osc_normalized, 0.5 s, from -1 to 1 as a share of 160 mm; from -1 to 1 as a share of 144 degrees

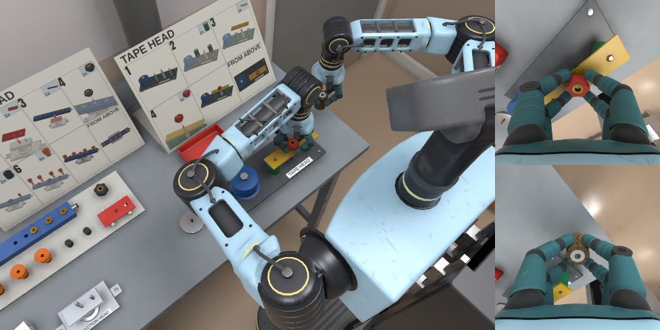R 435 -256 951, 0 0 -100, -67 -74 0, 9, tips 20 -12 131, 19 14 131, -19 13 131, -19 -12 131. L 374 -82 953, -1 0 -100, -67 -74 0, 18, tips 18 16 131, 19 -17 131, -19 -15 131, -19 16 131. Base. Camera 14 370 1816, 39 -32 -87, -64 -77 0

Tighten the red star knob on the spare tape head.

[0.000, 0.000, 0.000, 0.000, 0.000, 0.000, 1.00, 0.000, 0.000, 0.000, 0.000, 0.000, 0.000, 0.000, 0.000, 0.000, 0.000, 0.000, 0.000, 0.000, -0.001, -0.001, 0.001, 0.000, -0.331, 1.00, 0.001, -0.081, -0.025, 0.000, 0.109, -0.037, 0.000, 0.118, -0.037, 0.000, -0.114, -0.043, 0.000, 0.000, 0.000]
